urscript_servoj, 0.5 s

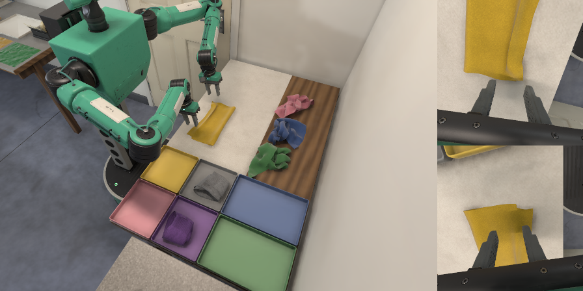R joints 85 14 -102 120 -112 84 18, 416 28 93, 19 1 -98, -98 0 -19, 38. L joints 81 67 -101 137 63 -76 -16, 417 272 91, 18 0 -98, -98 0 -18, 44. Torso joints 622. Base. Camera 894 -695 1013, -26 56 -79, 91 42 0
servoj([1.4817, 0.2488, -1.7881, 2.0901, -1.9596, 1.4596, 0.3223]) # right
rq_move(167) # right
servoj([1.4131, 1.1650, -1.7625, 2.3824, 1.0984, -1.3317, -0.2836]) # left
rq_move(153) # left
set_torso([0.622])
set_base([0.000, 0.000, 0.0000])

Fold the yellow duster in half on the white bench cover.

servoj([1.3958, 0.2334, -1.8401, 2.0068, -1.9257, 1.3828, 0.2672]) # right
rq_move(174) # right
servoj([1.3658, 1.0815, -1.8110, 2.2264, 1.2514, -1.3097, -0.3751]) # left
rq_move(146) # left
set_base([0.000, 0.000, -0.0003])
